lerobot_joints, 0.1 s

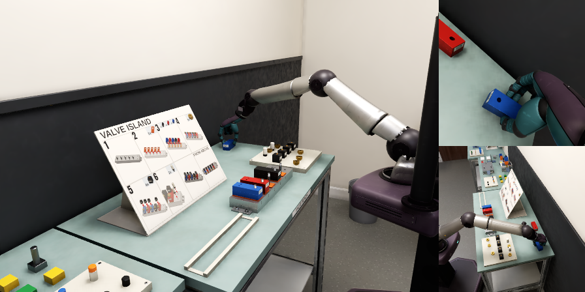R joints -7 59 -2 45 23 43 -36, 788 146 30, 0 0 -100, 86 51 0, 35, tips 15 22 124, 24 71 125, 6 71 125, -10 40 66, -22 39 60. Torso joints 549. Base. Camera -401 1072 472, 77 -56 -29, -60 -80 -3
{"j1.pos": -7.5, "j2.pos": 59.1, "j3.pos": -1.9, "j4.pos": 44.9, "j5.pos": 22.7, "j6.pos": 43.5, "j7.pos": -35.5, "grip.pos": 36, "thumb_x.pos": 14.7, "thumb_y.pos": 21.5, "thumb_z.pos": 124.0, "index_x.pos": 23.6, "index_y.pos": 71.3, "index_z.pos": 125.3, "middle_x.pos": 6.0, "middle_y.pos": 71.3, "middle_z.pos": 125.4, "ring_x.pos": -10.2, "ring_y.pos": 40.4, "ring_z.pos": 66.2, "little_x.pos": -21.7, "little_y.pos": 39.4, "little_z.pos": 59.6, "t1.pos": 549.1, "forward.pos": 0.0, "left.pos": 0.0, "turn_left.pos": 0.0}

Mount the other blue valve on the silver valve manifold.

{"j1.pos": -7.4, "j2.pos": 59.0, "j3.pos": -1.8, "j4.pos": 45.2, "j5.pos": 22.7, "j6.pos": 43.2, "j7.pos": -35.7, "grip.pos": 29, "thumb_x.pos": 14.6, "thumb_y.pos": 24.2, "thumb_z.pos": 124.0, "index_x.pos": 23.6, "index_y.pos": 66.2, "index_z.pos": 125.3, "middle_x.pos": 6.0, "middle_y.pos": 66.2, "middle_z.pos": 125.4, "ring_x.pos": -10.3, "ring_y.pos": 40.5, "ring_z.pos": 66.3, "little_x.pos": -21.5, "little_y.pos": 39.3, "little_z.pos": 59.7, "t1.pos": 549.1, "forward.pos": 0.0, "left.pos": 0.0, "turn_left.pos": 0.0}
